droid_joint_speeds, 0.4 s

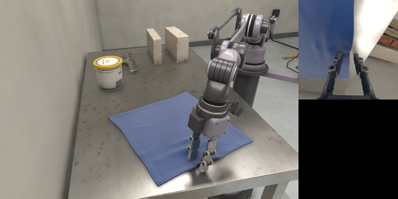R joints -6 68 89 -5 83 34, 706 52 23, 13 -7 -99, 47 88 0, 33. Camera 1103 192 460, -69 -50 -53, -57 82 -3

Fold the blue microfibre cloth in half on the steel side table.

[0.01, -0.08, 0.09, 0.00, -0.01, -0.03, 0.81]
